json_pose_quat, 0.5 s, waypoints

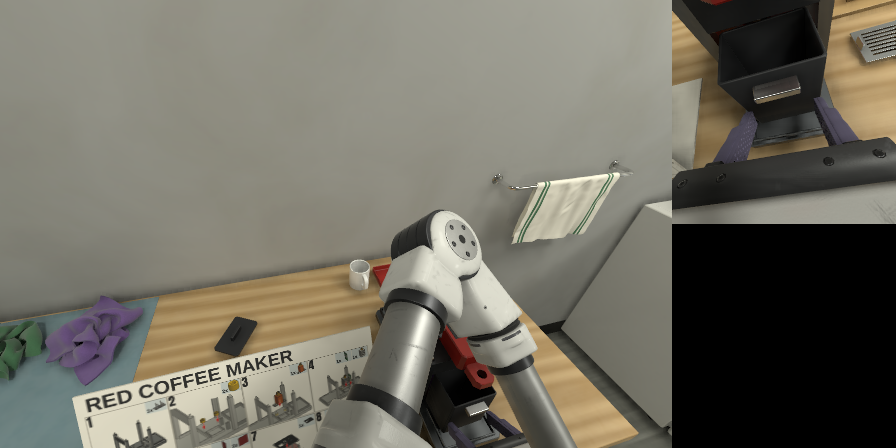R 430 -320 70, 79 0 -61, 1 -100 0, 70. Base. Camera 256 -21 679, 80 -19 -57, -23 -97 0
{"arm": {"position": [0.430, -0.320, 0.070], "rotation": [0.001, -0.897, -0.003, -0.443], "gripper": 0.070}, "base": [0.000, 0.000, 0.000]}

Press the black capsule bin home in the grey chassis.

{"arm": {"position": [0.461, -0.319, 0.069], "rotation": [0.001, -0.899, -0.003, -0.439], "gripper": 0.060}}
